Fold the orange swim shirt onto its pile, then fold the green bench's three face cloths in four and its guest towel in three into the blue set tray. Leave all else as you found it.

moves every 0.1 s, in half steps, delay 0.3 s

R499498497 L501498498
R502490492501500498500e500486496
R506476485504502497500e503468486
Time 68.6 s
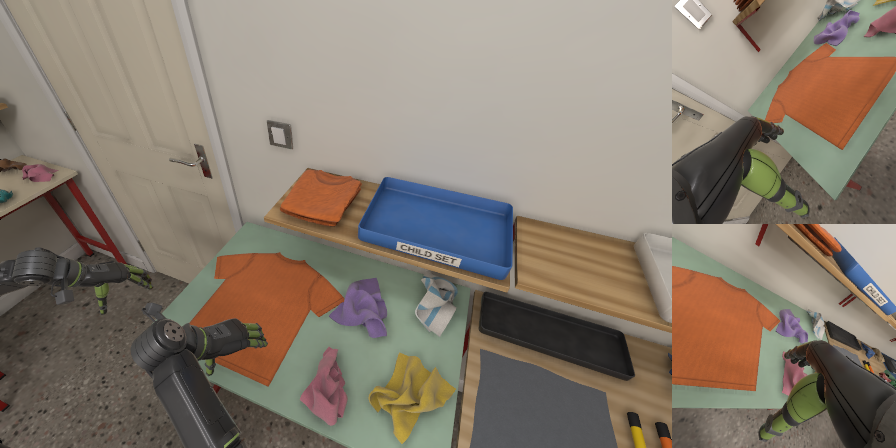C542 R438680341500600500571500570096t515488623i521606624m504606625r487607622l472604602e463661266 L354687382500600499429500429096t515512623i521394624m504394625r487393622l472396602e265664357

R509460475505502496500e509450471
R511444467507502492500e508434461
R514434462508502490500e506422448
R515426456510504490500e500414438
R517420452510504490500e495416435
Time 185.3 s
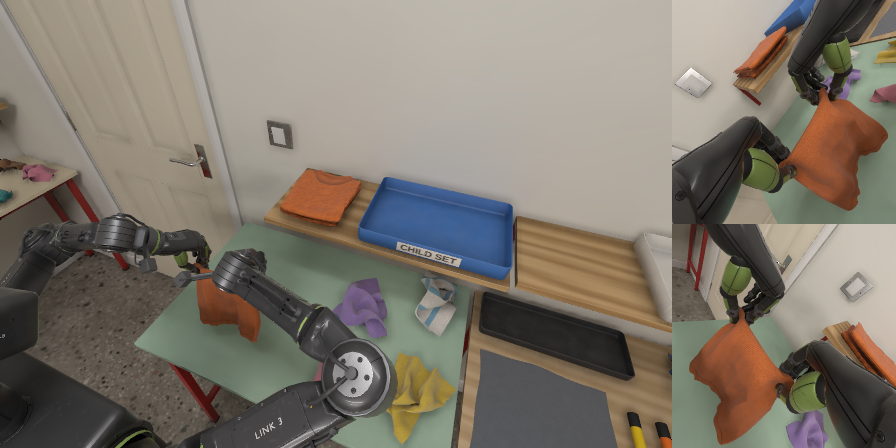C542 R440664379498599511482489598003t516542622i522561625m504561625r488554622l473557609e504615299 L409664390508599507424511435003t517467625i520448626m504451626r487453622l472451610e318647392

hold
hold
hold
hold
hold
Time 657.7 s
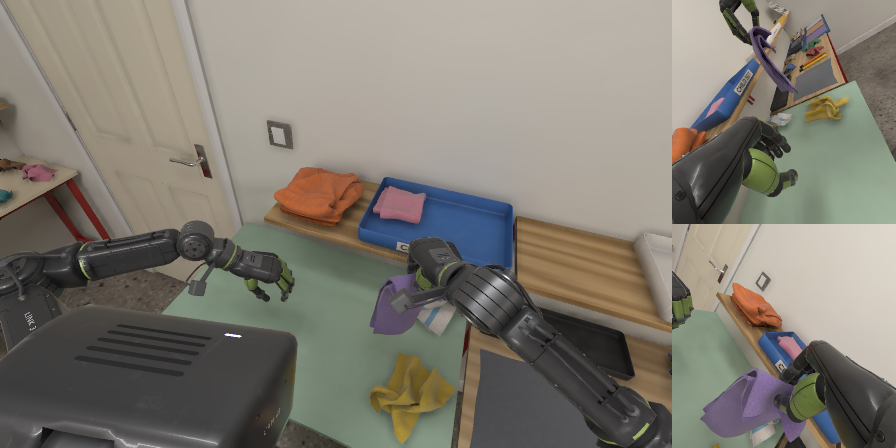C542 R536621353497593536490464593005t509528624i518547624m504549627r487547622l473549609e593617267 L463656367517598501402517493026t515473625i521433625m504432625r487433622l472430609e359617344

R542458503505520498500 L538432514502486501500
R542456503505522498500 L538430514503486499500
R542458503504522500500 L540432515501486498500
R542458503505520498500 L539432517500488500500
R541458505505520498500 L539430517500488500500
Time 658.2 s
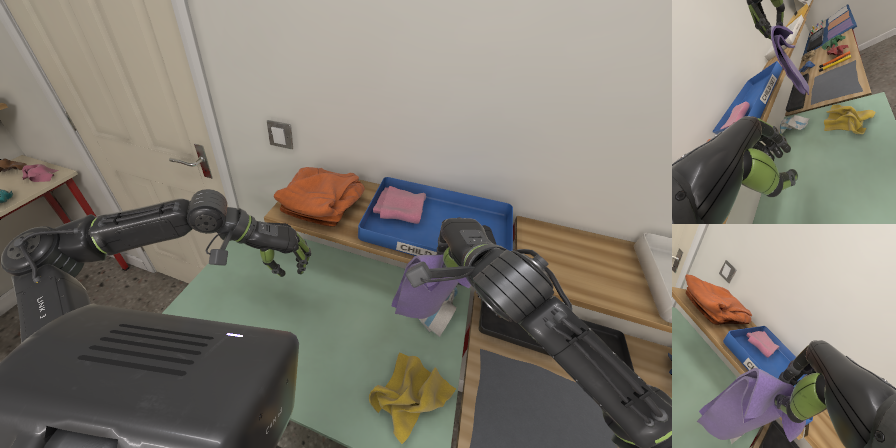C542 R549610354505591540509460591005t509528623i518547624m504549627r487548622l473549609e593613266 L473638371517599503404517480026t515473625i521433625m504432625r487433622l472430609e369608351

R540458506507522499500 L539432517500486500500e546452512
R542464514507520499500 L540436518501486498500
R542470523505516498500 L543442522501488498500
R544482540505514498500 L549454527500488500500
R545490555506512497500 L551462531502488501500
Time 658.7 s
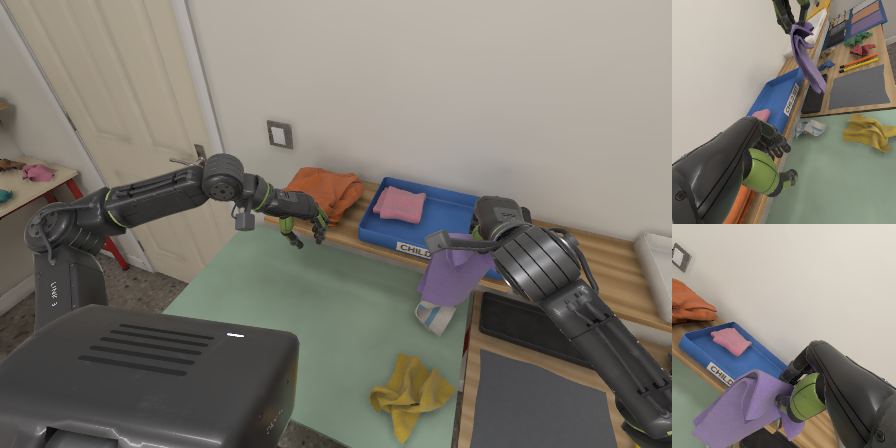C542 R561599357513589543525455585004t508528623i519546624m504549627r487548622l473549609e592609267 L485620377516599505407517468026t515473625i521433625m504432625r487433622l472430609e381597355

R543498563506508497500 L550470533502490501500
R540498564505506498500e491500525 L546472533501492498500
R532502566505504498500 L535482527501494498500
R526502567505502498500 L527490522501494498500
R523506570505500498500 L522496522
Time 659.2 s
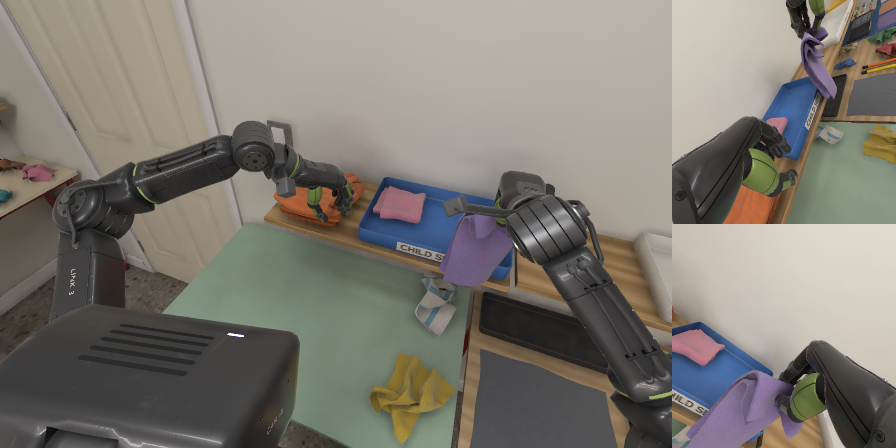C542 R573598372518587545532451581004t508528623i519546624m504549627r487548622l473549609e589609274 L499611386515599506410517459026t515473625i521433625m504432625r487433622l472430609e398590358

R523508570 L524498523500496500500
R523508566504500497500 L522498522500496500500e533492502
R521506557 L520496518502496501500
R515504543 L515494511
R508502530503500499500 L510496508501498498500
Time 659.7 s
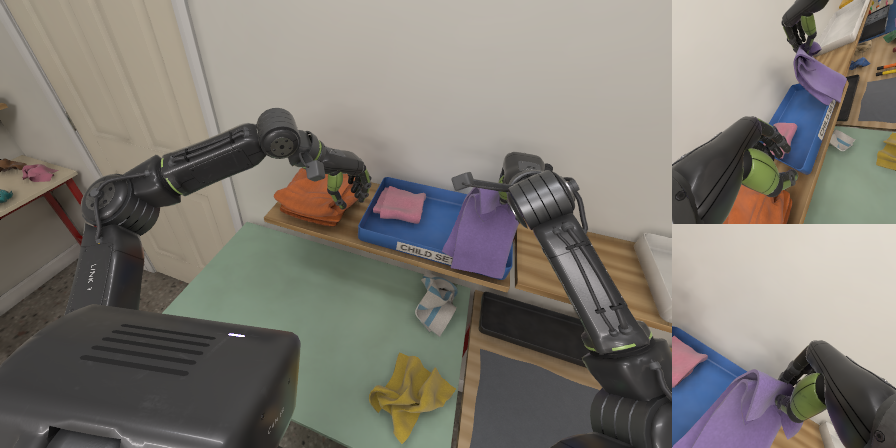C542 R581600389519586548532449580004t508528623i519546624m504549627r487548622l473549609e585610285 L505609391515599507412517456026t515473625i521433625m504432625r487433622l472430609e407589359

hold
R499496502 L498498499
hold
hold
hold
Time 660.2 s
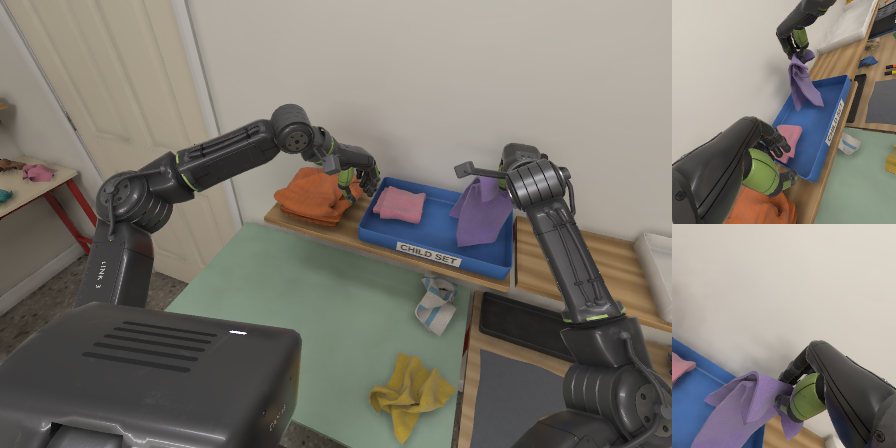C542 R584601398520585549532447579004t508528623i519546624m504549627r487548622l473549609e582610290 L509609394515599508413517454026t515473625i521433625m504432625r487433622l472430609e410588359

hold
R496498500 L496498500
R494496499 L494498499
hold
hold
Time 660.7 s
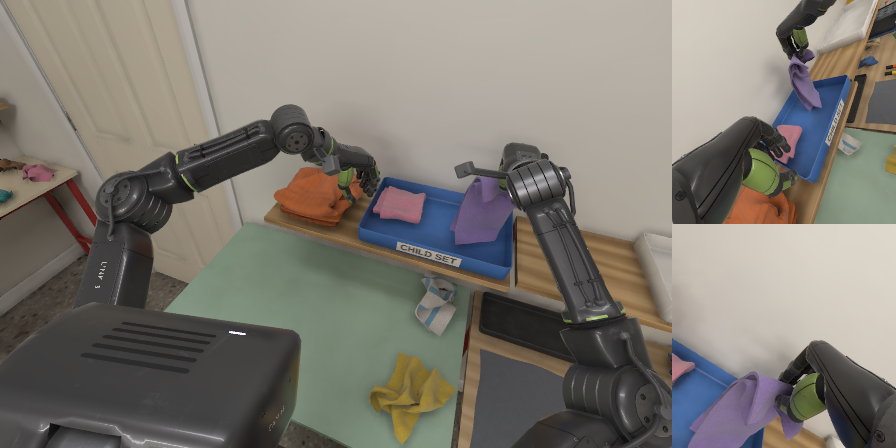C542 R585601398520585549532447579004t508528623i519546624m504549627r487548622l473549609e582610290 L509609394515598508413517454026t515473625i521433625m504432625r487433622l472430609e410588359

hold
hold
hold
hold
hold
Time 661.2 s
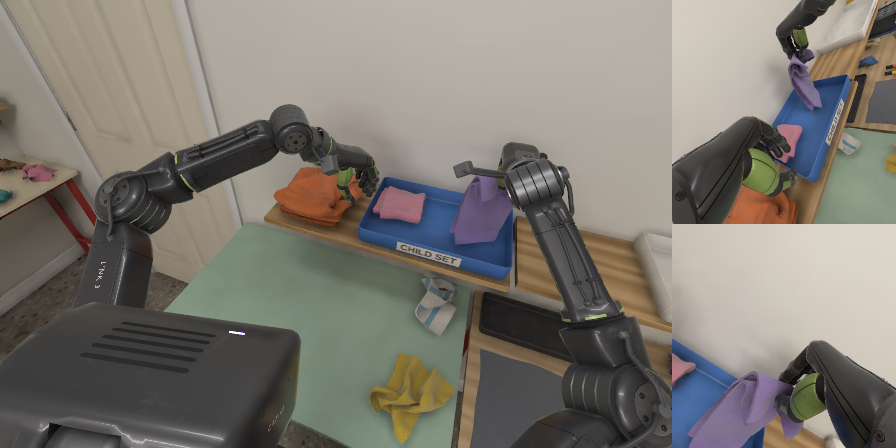C542 R584601398520585549532447579004t508528623i519546624m504549627r487548622l473549609e582610290 L509609395516598508413517454026t515473625i521433625m504432625r487433622l472430609e410588359

hold
hold
hold
hold
R500498504
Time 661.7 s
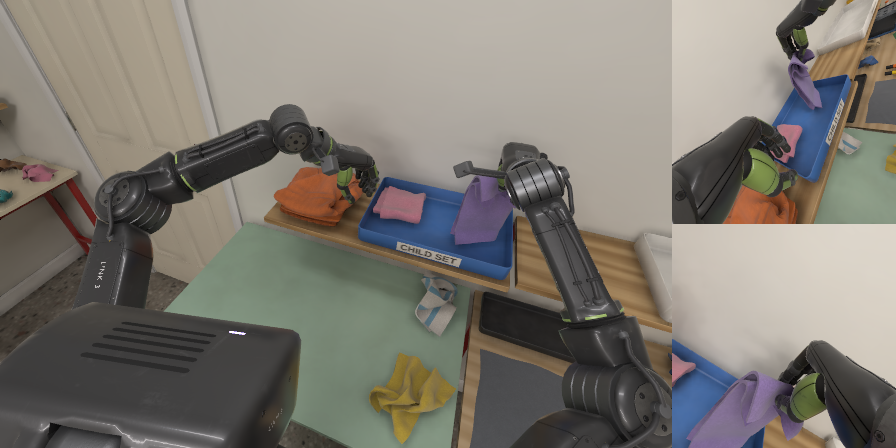C542 R584601398520585549532447579004t508528623i519546624m504549627r487548622l473549609e582610290 L509609395516598508413517454026t515473625i521433625m504432625r487433622l472430609e410588359

R503500511
R505502519502500501500
R509502525
R511504529
R512504532
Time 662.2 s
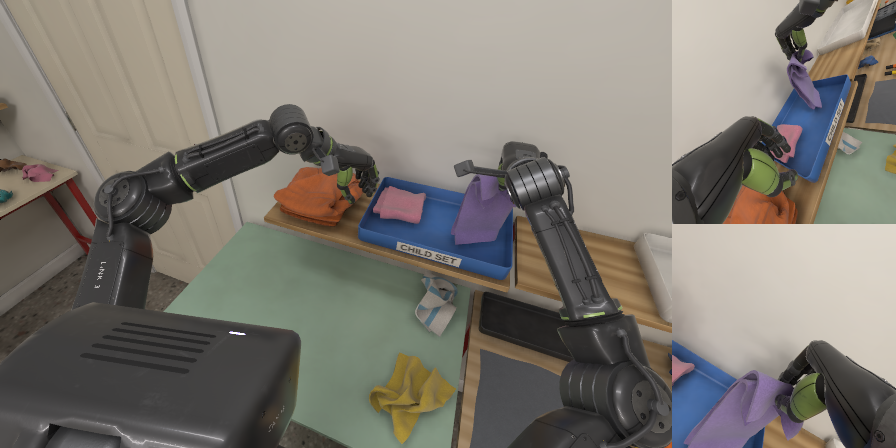C542 R585601401520585549532447579004t508528623i519546624m504549627r487548622l473549609e581610292 L509609394515598508413517454026t515473625i521433625m504432625r487433622l472430609e410588359

R514506533
R512508532
R510512531
R510516531503502499500
R508518530
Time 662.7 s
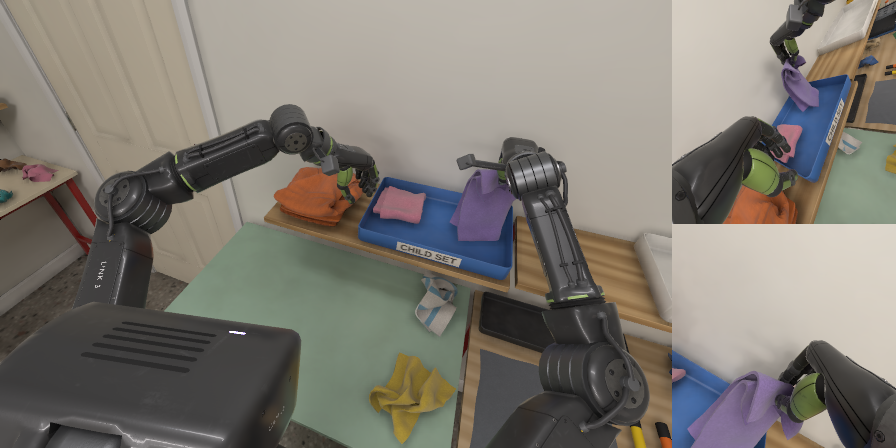C542 R589604410519585549532447579004t508528623i519546624m504549627r487548622l473549609e575609298 L509609395515598508413517454026t515473625i521433625m504432625r487433622l472430609e410588359

R508520527
R508520523
R506522517
R503518511
R502512505
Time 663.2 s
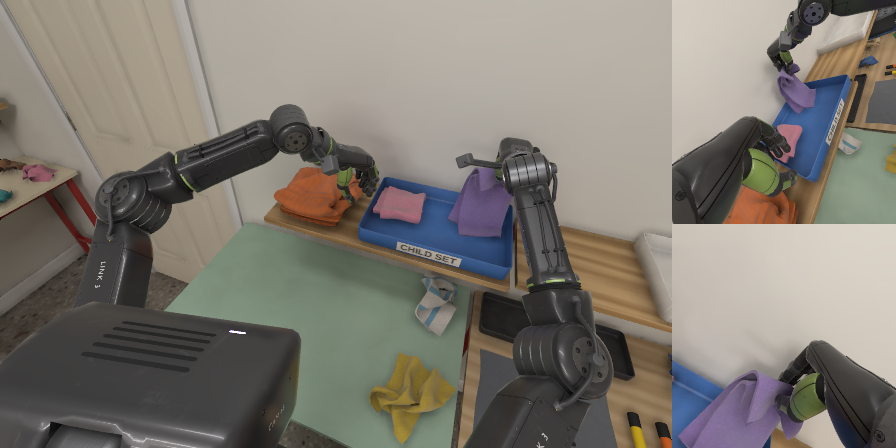C542 R593609419520585550532447578004t508528623i519546624m504549627r487548622l473549609e569610305 L508609395515598508413517454026t515473625i521433625m504432625r487433622l472430609e410588359

R499502502
R498498499
hold
hold
hold
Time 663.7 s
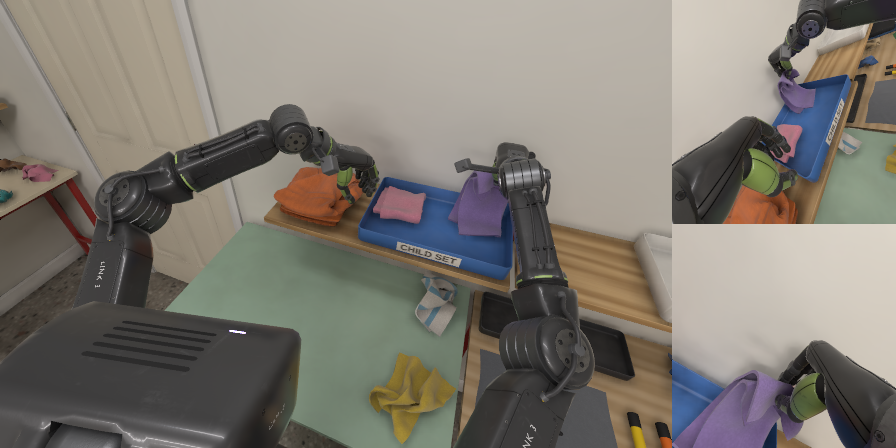C542 R594613421520584550532446578004t508528623i519546624m504549627r487548622l473549609e568611306 L509609395516598508413517454026t515473625i521433625m504432625r487433622l472430609e409588359

hold
R498498495
hold
R498498495
hold
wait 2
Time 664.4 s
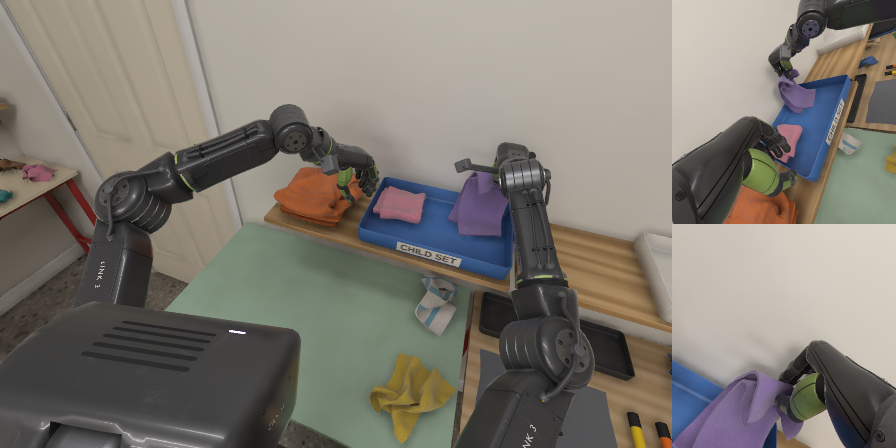C542 R594613421520584550532446578004t508528623i519546624m504549627r487548622l473549609e568611306 L508609395516598508413517454026t515473625i521433625m504432625r487433622l472430609e409588359

R494488490498500499500
R492478482497500501500
R490464474497500501500e507480488
R485458469497500501500e509478484
R484450463497500501500e509474489
R481448460495500502500
R481450453497500501500
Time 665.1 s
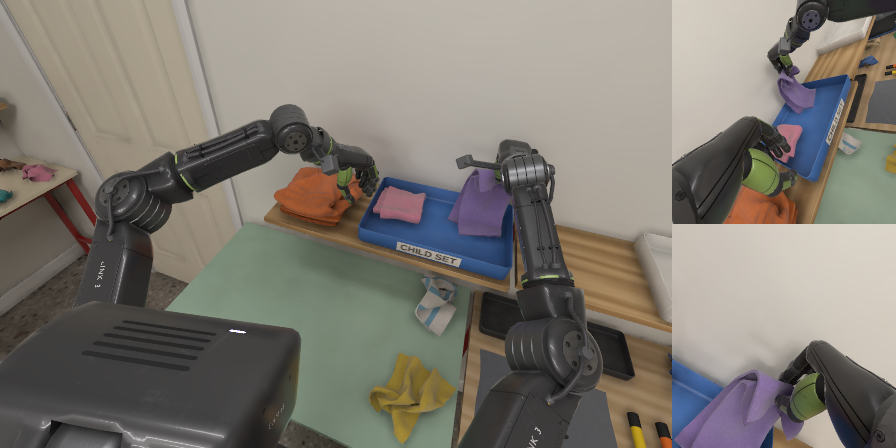C542 R592608417520585548532448579004t508528623i519546624m504549627r487548622l473549609e570608303 L509609395516598508413517454026t515473625i521433625m504432625r487433622l472430609e409588359

R479458447503500499500
R479464443505500498500
R478466442505500498500
R476464441505500498500
R475464442505500498500
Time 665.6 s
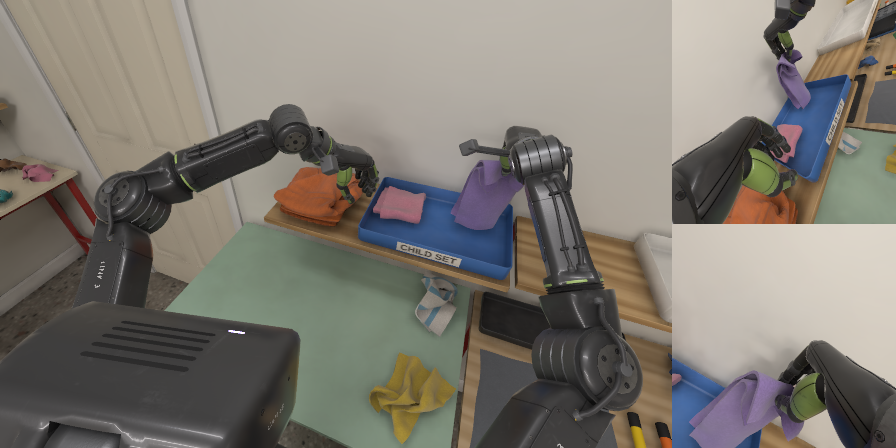C542 R587595404520585548532448579004t508528623i519546624m504549627r487548622l473549609e577605295 L508609395516598508413517454026t515473625i521433625m504432625r487433622l472430609e410588359

R475468442504500497500
R475472442e518490464
R474480440
R473490437496500503500
R473494437493500505500
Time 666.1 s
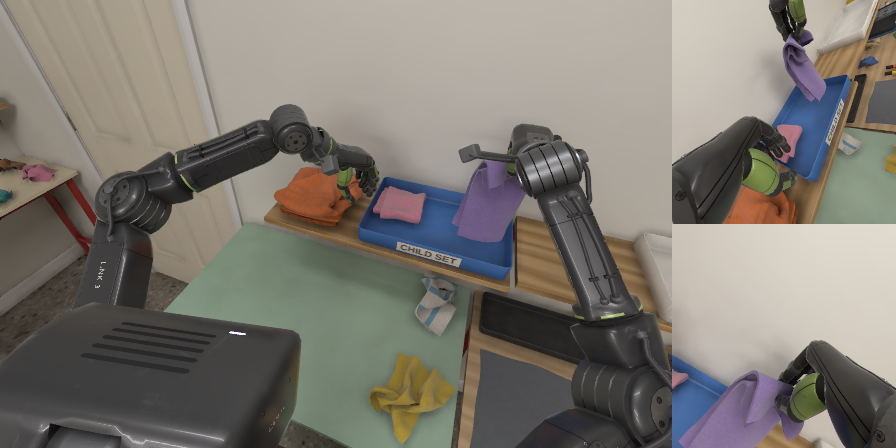C542 R581586389522582552531443576004t508528623i519546624m504549627r487548622l473549609e583604285 L509609395516598508413517454026t515473625i521433625m504432625r487433622l472430609e410588359

R475496438491500504500
R475496438492500502500
R476502441492500502500
R479522452491500504500
R484544463491500504500
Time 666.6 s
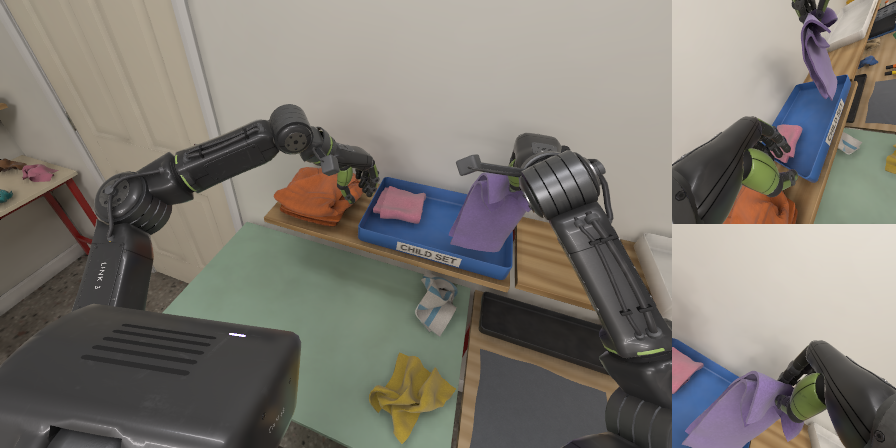C542 R574585372520586548533448579004t508528623i519546624m504549627r487548622l473549609e587603277 L509609395516598508413517454026t515473625i521433625m504432625r487433622l472430609e410588359

R486558472489500503500e514518476
R488558473489500503500
R490558481491500504500
R493562492494500503500
R497564501494500503500
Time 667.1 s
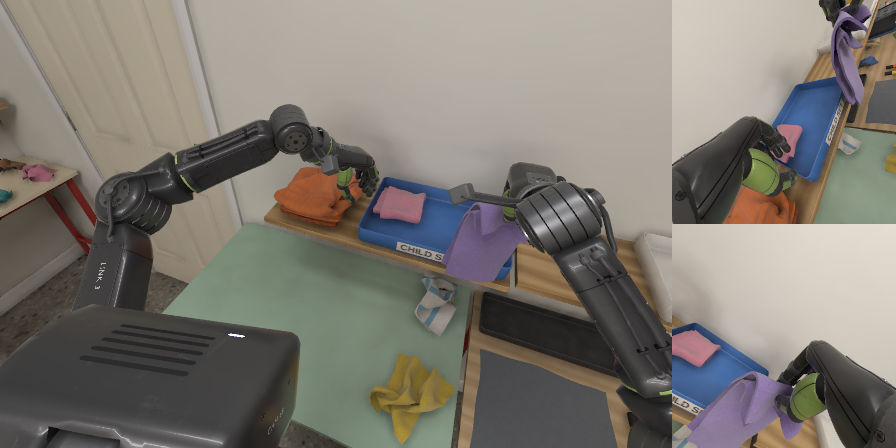C542 R570596363518589541534455583004t508528623i519546624m504549627r487547622l473549609e590607270 L509609395516598508413517454026t515473625i521433625m504432625r487433622l472430609e410588359

R501564503495500502500
R500564504495500502500
R501562507495500502500
R506550522495500502500
R513536539496500503500e495512520
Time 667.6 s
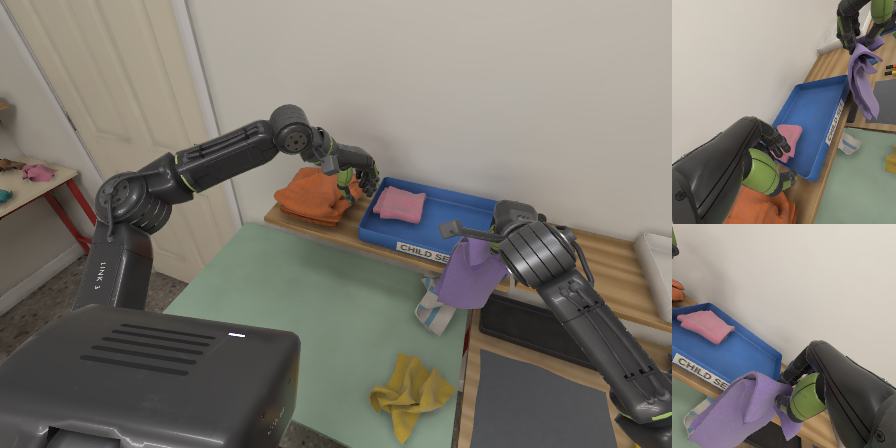C542 R570613362515592536535461585004t509528623i519546624m504549626r487547622l473549609e593614267 L509609395515598508413517454026t515473625i521433625m504432625r487433622l472430609e410588359

R515526547496500503500e493502526
R516520545497500501500e492504527
R511514534
R506508522500500500500
R503504511
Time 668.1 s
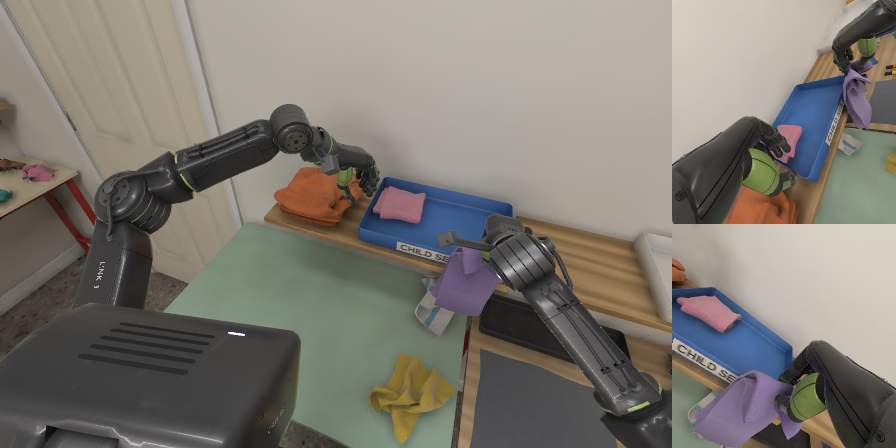C542 R574626371513594532535466587004t509528623i519546624m504549626r487547622l473549609e591617271 L509609395515599508413517454026t515473625i521433625m504432625r487433622l472430609e410588359

hold
hold
hold
hold
hold
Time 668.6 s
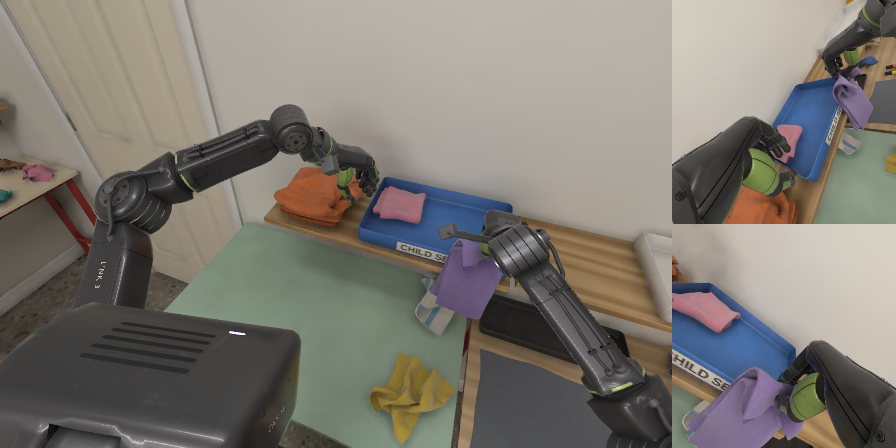C542 R575628375513594532535466587004t509528623i519546624m504549626r487547622l473549609e591618273 L509609394516598508413517454026t515473625i521433625m504432625r487433622l472430609e410588359

R497498501
hold
hold
hold
R497496498
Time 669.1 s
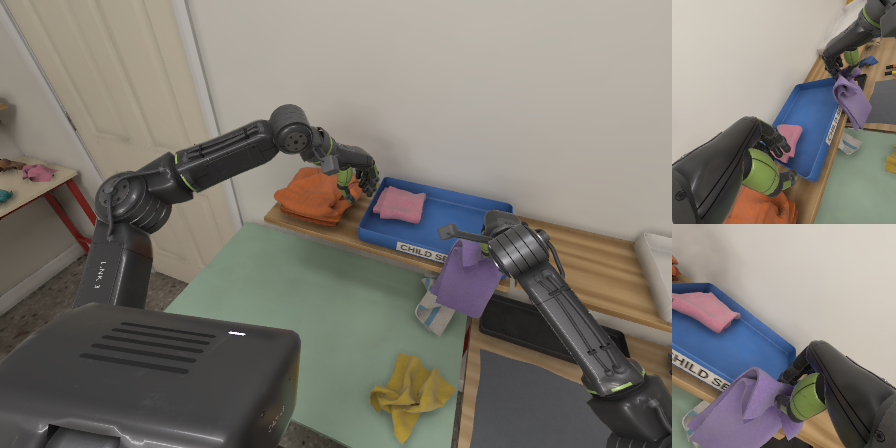C542 R575628375513594532535466587004t509528623i519546624m504549626r487547622l473549609e591618273 L509609395515598508413517454026t515473625i521433625m504432625r487433622l472430609e410588359

hold
hold
hold
hold
hold
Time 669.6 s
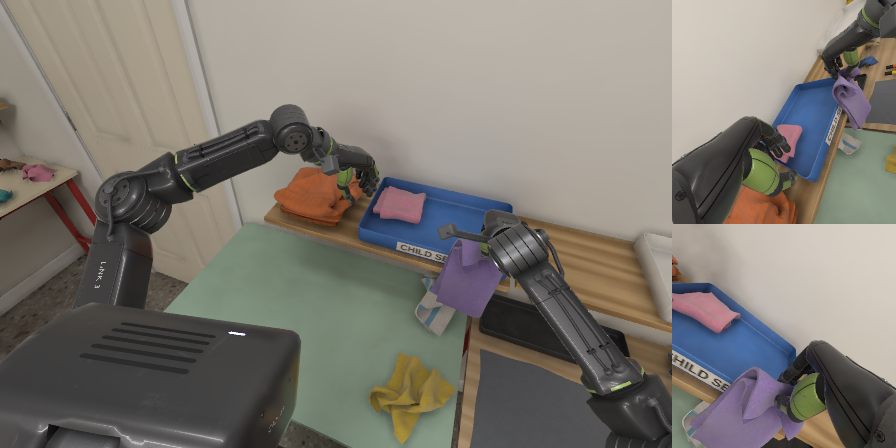C542 R575628375513594532535466587004t509528623i519546624m504549626r487547622l473549609e591618273 L509609394515598508413517454026t515473625i521433625m504432625r487433622l472430609e410588359

R498498499
R500500504
R503502511
R505506519
R508508527
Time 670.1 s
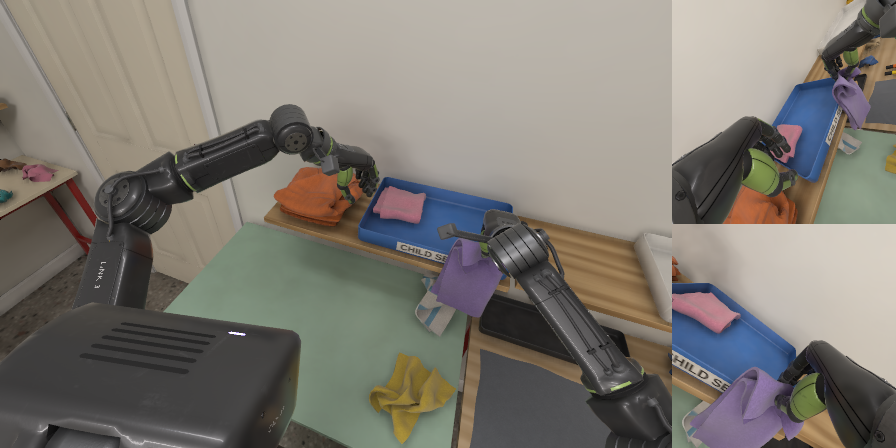C542 R575628375513594532535466587004t509528623i519546624m504549626r487547622l473549609e591618274 L509609394515598508413517454026t515473625i521433625m504432625r487433622l472430609e410588359

R509510533
R511510534
R513510535
R512510536
R512510536
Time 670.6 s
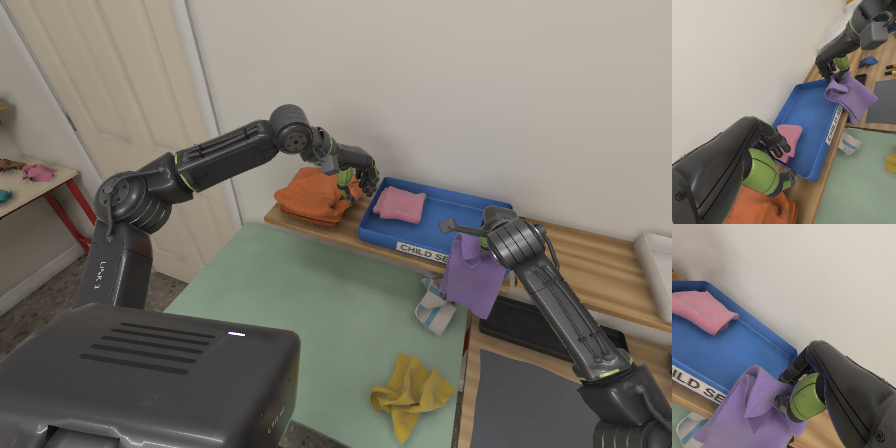C542 R578630382513594531535466587004t509528623i519546624m504549626r487547622l473549609e589619279 L509609395515598508413517454026t515473625i521433625m504432625r487433622l472430609e410588359

R511510534
R511510534
R513508535503500499500
R512508536505500498500e485500523
R512508536
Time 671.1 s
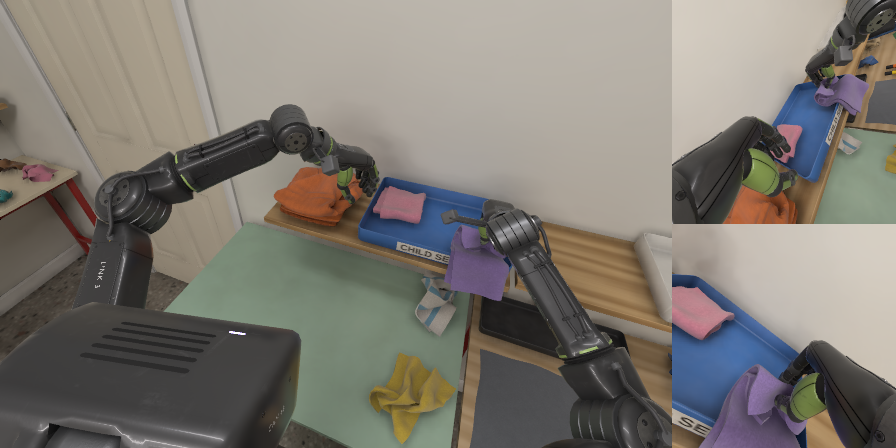C542 R583634393513594531535466587004t509528623i519546624m504549626r487547622l473549609e585621286 L509609395515598508413517454026t515473625i521433625m504432625r487433622l472430609e410588359

R511506534505500498500
R511506534506500497500
R513508535506502497500
R512506536506502497500
R513502535508500498500
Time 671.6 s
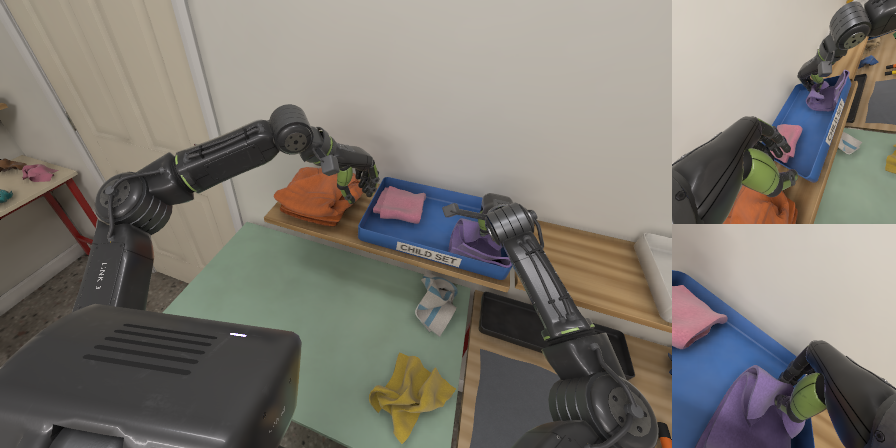C542 R587637404514593535535462586004t509528623i519546624m504549626r487547622l473549609e581622292 L509609395516598508413517454026t515473625i521433625m504432625r487433622l472430609e410589359

R513502535508500498500
R511502534508500498500
R509502528506500497500
R507500520506500497500
R504500514
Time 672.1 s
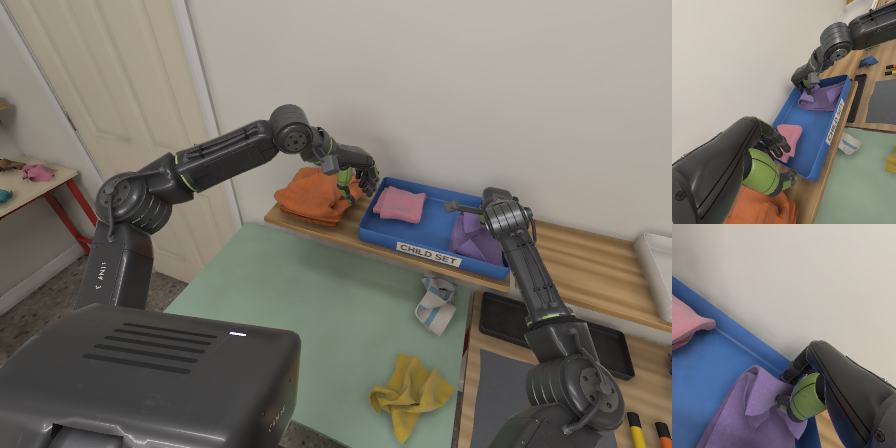C542 R591639414516590540534457583004t509528623i519546624m504549627r487547622l473549609e576623299 L509609395515598508413517454026t515473625i521433625m504432625r487433622l472430609e410589359

R502500505
hold
hold
R497492494
R496486491497502501500
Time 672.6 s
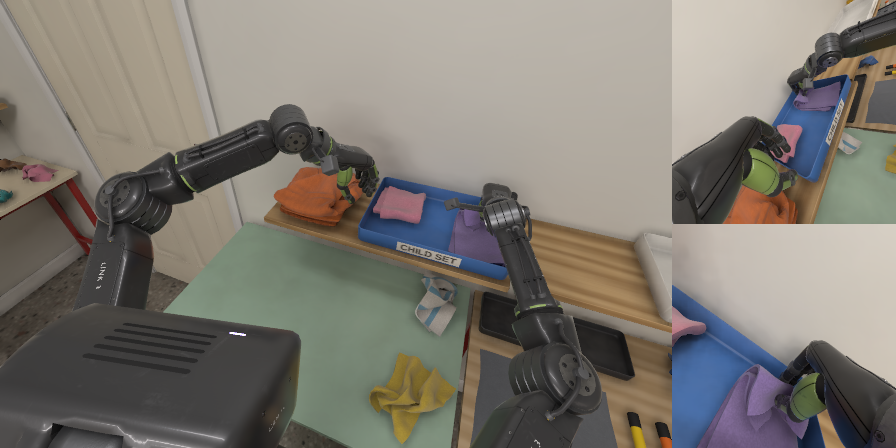C542 R592639418517589543533454582004t509528623i519546624m504549627r487547622l473549609e574623302 L508609395516598508413517454026t515473625i521433625m504432625r487433622l472430609e410589359

R493480487495502502500
R491478483492500502500
R490480476490500506500
R487486470487500507500
R486492467485500506500e506482490
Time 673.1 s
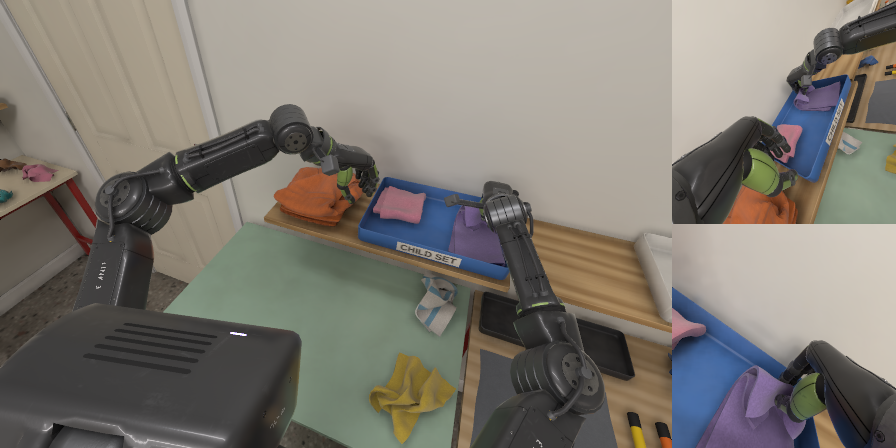C542 R591636415516591538534459584004t509528623i519546624m504549627r487547622l473549609e574621301 L508609395516598508413517454026t515473625i521433625m504432625r487433622l472430609e410589359

R487494465485500506500
R489498466486500504500
R486504467488500505500
R487506470488500505500
R487510470488500505500
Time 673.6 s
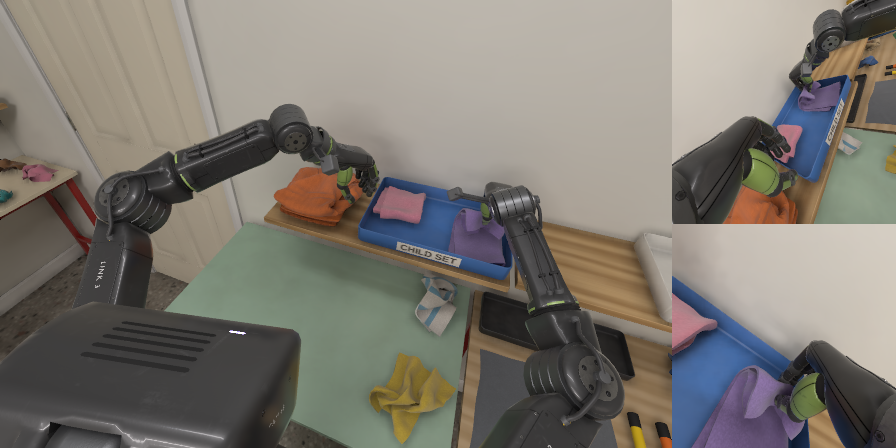C542 R588635407512595528536470588004t509528624i519546624m504549626r487547622l473549609e577617298 L509609394516598508413517454026t515473625i521433625m504432625r487433622l472430609e410588359

R488512473491500504500
R491512475492500502500
R491508479495500502500
R493504484495500502500
R496502491
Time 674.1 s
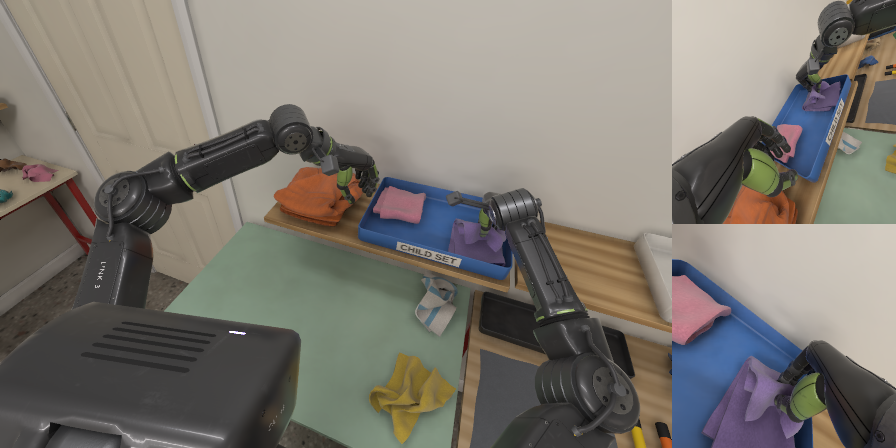C542 R585638399508598519537480591004t509528624i519546624m504548626r488547622l473549609e579618295 L509609395516598508413517454026t515473625i521433625m504432625r487433622l472430609e410588359

hold
hold
hold
hold
R498490499
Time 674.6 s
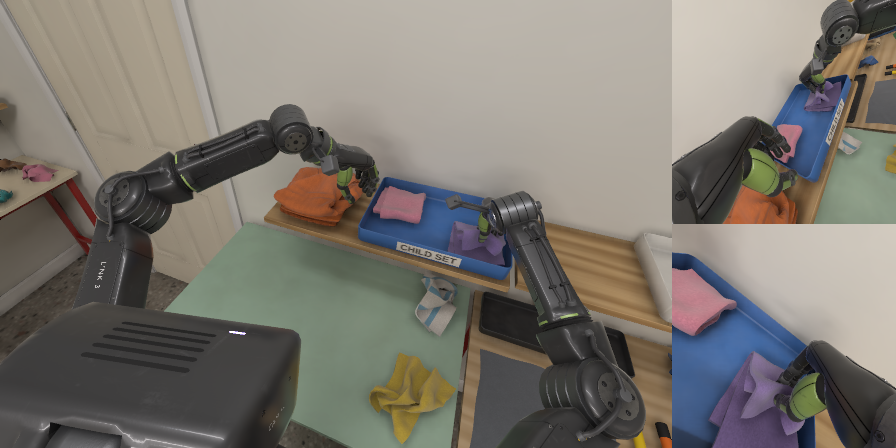C542 R585639398507598517537482591003t511529624i519546624m504548626r488547622l473549609e580618294 L509609395516598508413517454026t515473625i521433625m504432625r487433622l472430609e410588359

R499482502503500499500
R501474503
R501470503503500499500
R498468499505500498500
R495468497
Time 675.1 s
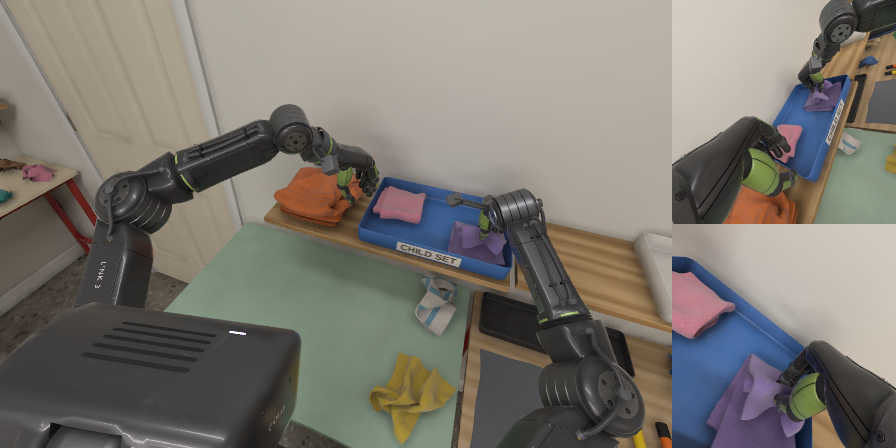C542 R585637398507598518537481591003t511529624i519546624m504548626r488547622l473549609e579617295 L509609395515598508413517454026t515473625i521433625m504432625r487433622l472430609e410588359

R497468494504500497500
R496468491504500497500
R494472490
R496480491503500499500
R497488494
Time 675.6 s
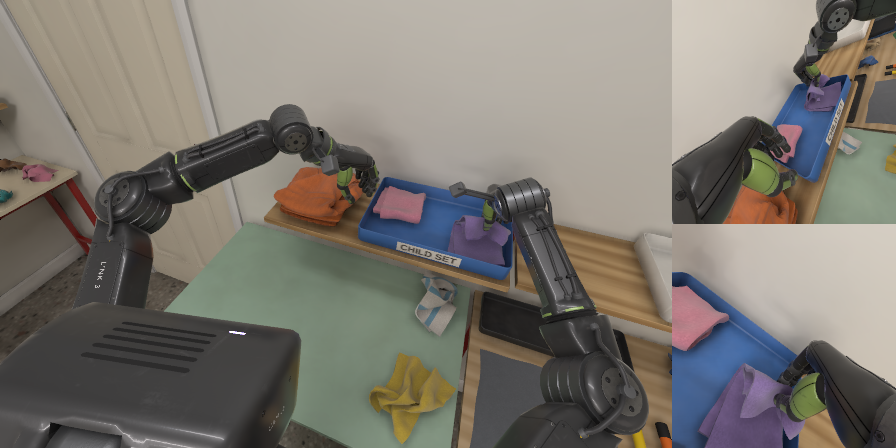C542 R585628398509597521537477590003t511529624i519546624m504548626r488547622l473549609e579614294 L509609395516598508413517454026t515473625i521433625m504432625r487433622l472430609e410588359

hold
hold
hold
R496500495
R494500490
R494500483
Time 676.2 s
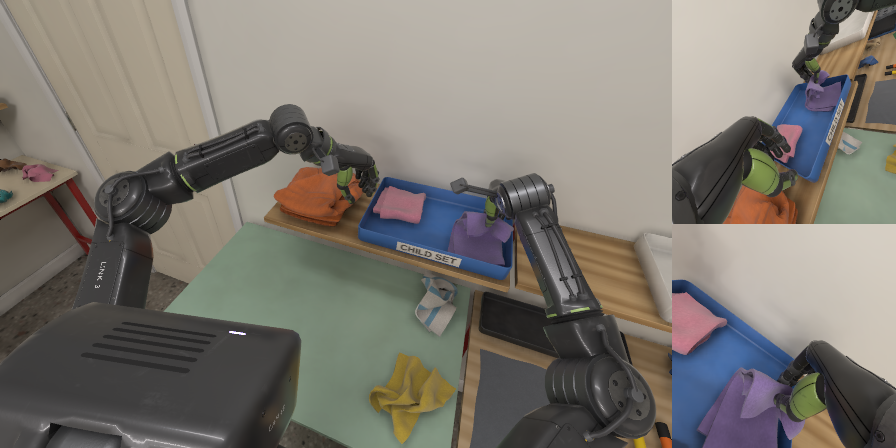C542 R585626397509597522537476590003t511529624i519546624m504548626r488547622l473549609e580614294 L509609395516598508413517454026t515473625i521433625m504432625r487433622l472430609e410588359

R491498479497502501500
R489500475496502503500
R489500475496500503500
R489508478
R491512483495500502500e504500493
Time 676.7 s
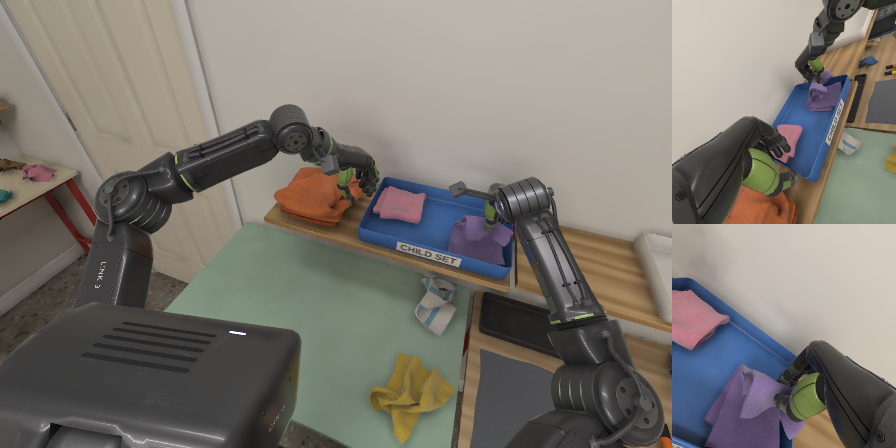C542 R583627393509597521538478590003t511529624i519546624m504548626r488547622l473549609e582614291 L509609394515598508413517454026t515473625i521433625m504432625r487433622l472430609e410588359

R494518490494500503500e501498498
R497518498495500502500
R499518506495500502500
R502516513495500502500
R506514517496500503500
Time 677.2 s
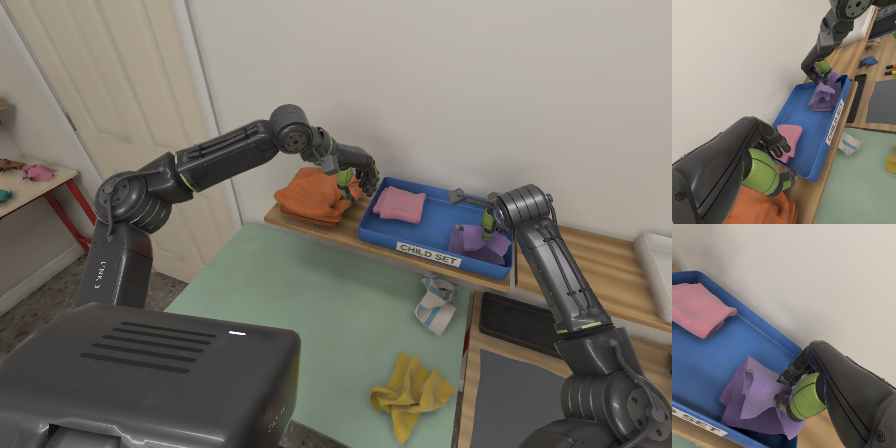C542 R582631390507598517538482591003t511529624i519546624m504548626r488547622l473549609e583615289 L509609394516598508413517454026t515473625i521433625m504432625r487433622l472430609e410588359

R506514517497500501500
R504514518497500501500
R505514519497500501500
R505514516497500501500
R504512514497500501500
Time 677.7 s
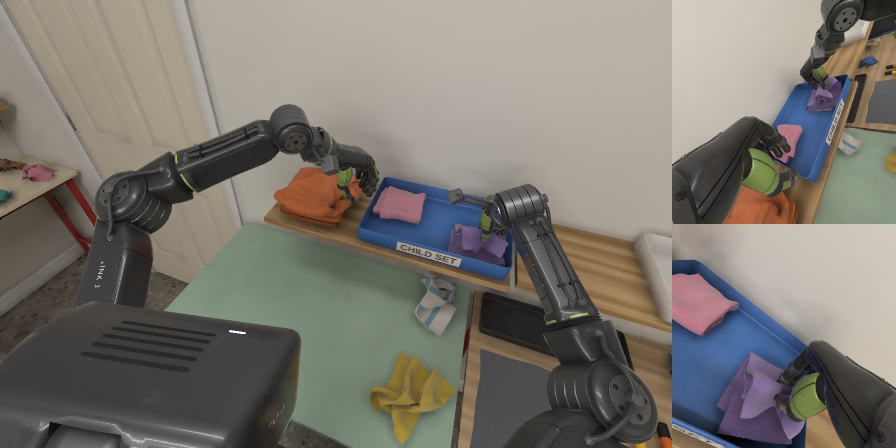C542 R584636395505599512538487592003t511529624i519546624m504548626r488547622l473549609e580616294 L509609395515598508413517454026t515473625i521433625m504432625r487433622l472430609e410588359

R503508511497500501500
R503504506
R499500502
hold
hold
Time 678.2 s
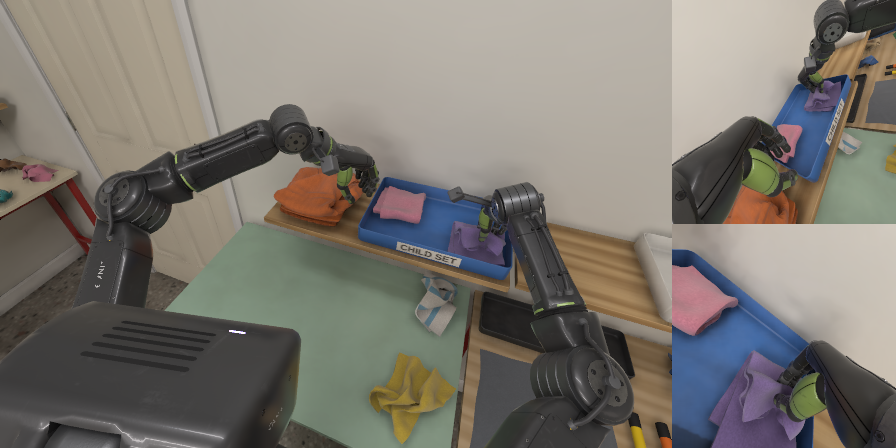C542 R585639398504599510538489592003t511529624i519546624m504548626r488547622l473549609e577616298 L509609395515598508413517454026t515473625i521433625m504432625r487433622l472430609e409588359

hold
R497498494t506519495i501492497m500496497r500503500l499503501
R493498487497500501500t505506498i502507501m500510500r499514502l497512502
R493498480t504491501i502526502m500523500r499524502l498523501
R490498476496500503500t503486501i501529501m501525501r499530501l501526499
R492498477495500502500t502484501i501525498m501516499r501518498
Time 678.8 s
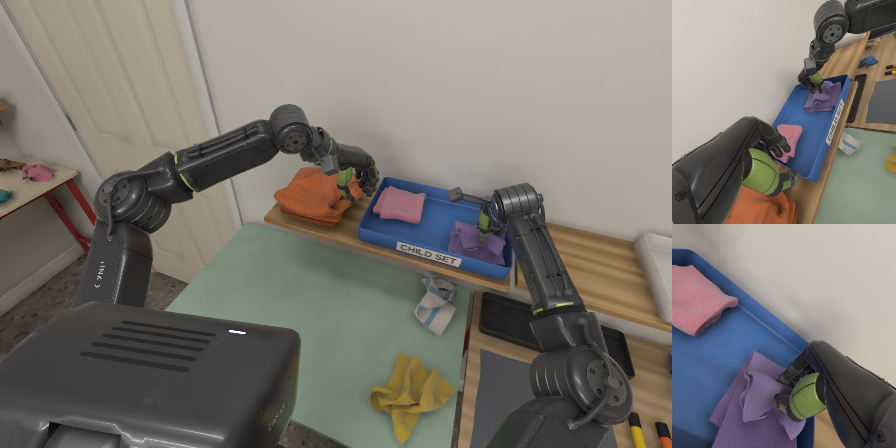C542 R585640397504599509538490592005t511529624i520548625m503551626r487551622l472553610e577616297 L509609395516598508413517454026t515473625i521433625m504432625r487433622l472430609e409588359

R493498484t501492500i500512498m500510499l501510498
Rr501502498l501504499
R497498496i500501500
hold
hold
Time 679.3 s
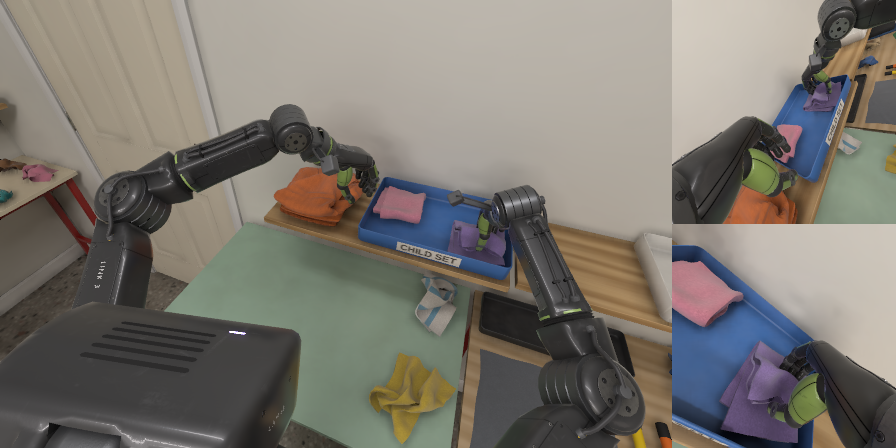C542 R583640393503600507538493592048t515515624i521578625m504578625r488579622l472580609e579617295 L509609394516598508413517454026t515473625i521433625m504432625r487433622l472430609e409588359

hold
R497490498
R497484498
R497478498503500499500
R496474495
R496470495503500499500
R497470498
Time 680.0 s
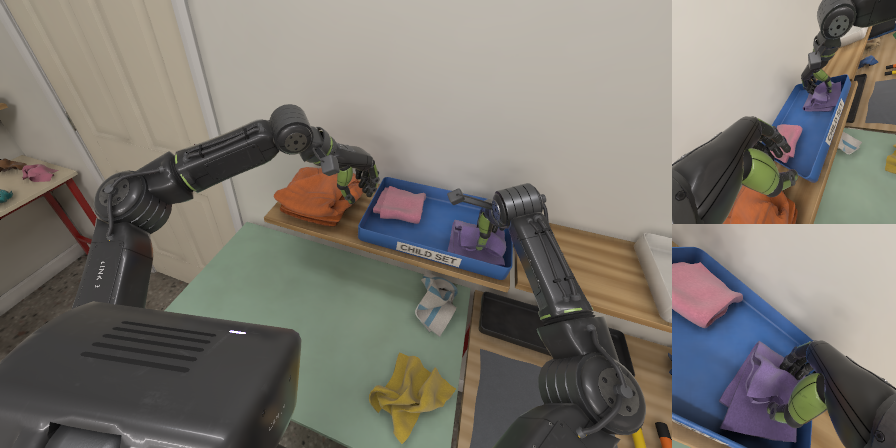C542 R583637393503600507538492592049t515515624i521579625m504578625r488579621l473580609e579616295 L509609395515598508413517454026t515473625i521433625m504432625r487433622l472430609e410588359

R497476498503500499500
R497482498
R499490497
hold
hold
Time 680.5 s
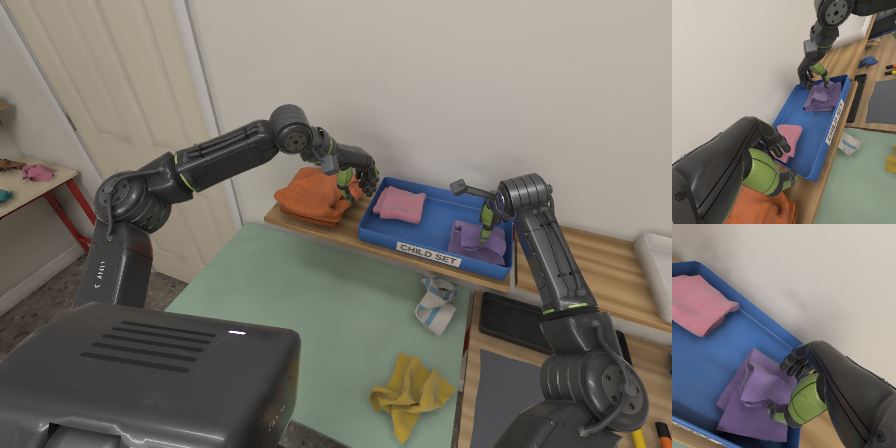C542 R583631393503600509538490592049t515515624i521579625m504578625r488579621l473580609e579613295 L509609395516598508413517454026t515473625i521433625m504432625r487433622l472430609e410588359

R496498503t500506500i500495500m500495500r500495500l500494500
R498500508498500499500
R498504515496498500500m500495500r500495500l500495500
R499506518495498502500t499500500i500501500m500499500r500496500
R498508520496500503500t500505499i500498500m500498499
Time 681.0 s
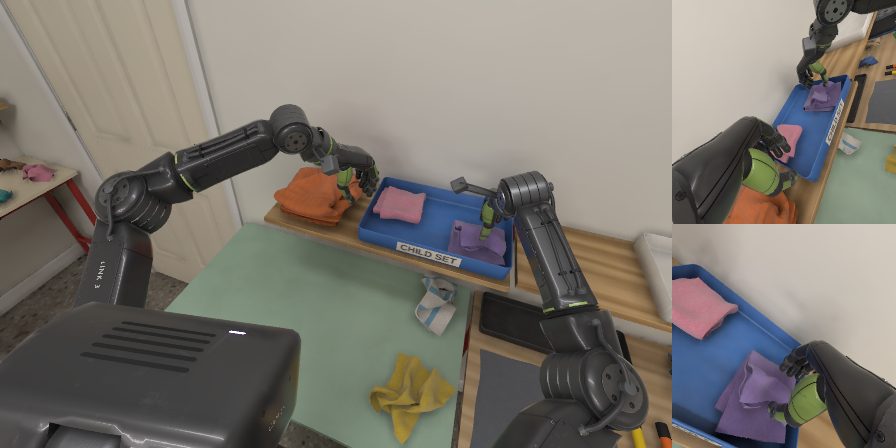C542 R583631394504600509538491592041t515519624i521575625m504575625r488576621l473576609e578613296 L509609394515598508413517454026t515473625i521433625m504432625r487433622l472430609e410588359

R498512515497500501500t500502500i500497500m500498500
R500520509t500506499m500498500
R501524503t500500501
R501526498t500506499i500497500m500499500
R497522496t500498500i500500501m500501500
